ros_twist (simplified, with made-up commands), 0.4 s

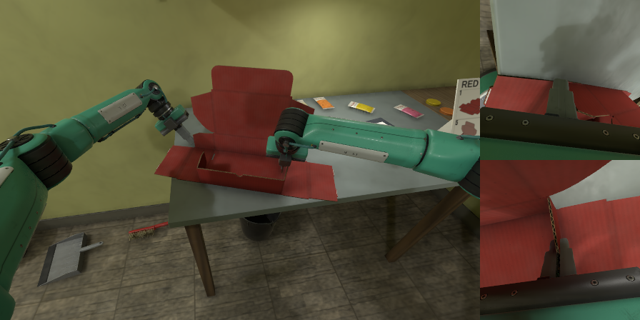R 660 -90 39, 40 -6 -92, -13 -99 1, 2. L 763 243 29, -7 -57 -82, 28 -80 54, 0. Base. Head 5 43. Camera 136 8 526, 73 6 -68, 8 -100 0

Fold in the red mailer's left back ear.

right_twist: {linear: {x: 0.000, y: -0.001, z: -0.001}, angular: {x: -0.02, y: -0.01, z: 0.00}}
right_gripper: {position: 0.003}
left_twist: {linear: {x: -0.056, y: -0.051, z: -0.005}, angular: {x: -0.05, y: -0.33, z: -0.07}}
left_gripper: {position: 0.000}
cmd_vel: {linear: {x: 0.000, y: 0.000}, angular: {z: 0.001}}
head: {pan: 0.00, tilt: 0.00}
